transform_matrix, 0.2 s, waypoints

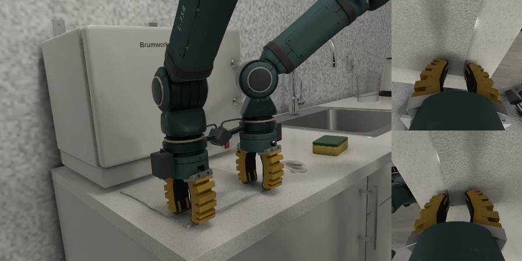R 567 150 21, 0 0 -100, 100 1 0, 33. L 564 327 20, 0 0 -100, -100 -2 0, 33. Camera 170 618 244, 77 -61 -19, -63 -77 -7
right matrix: -0.009 1.000 0.001 0.567 1.000 0.009 0.001 0.150 0.001 0.001 -1.000 0.021; gripper: 0.033
left matrix: 0.018 -1.000 -0.004 0.564 -1.000 -0.018 -0.002 0.327 0.002 0.004 -1.000 0.020; gripper: 0.033

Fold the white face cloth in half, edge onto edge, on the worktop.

right matrix: -0.005 1.000 0.004 0.567 1.000 0.005 -0.004 0.150 -0.004 0.004 -1.000 0.013; gripper: 0.032
left matrix: 0.019 -1.000 -0.003 0.564 -1.000 -0.019 -0.002 0.327 0.002 0.003 -1.000 0.014; gripper: 0.031
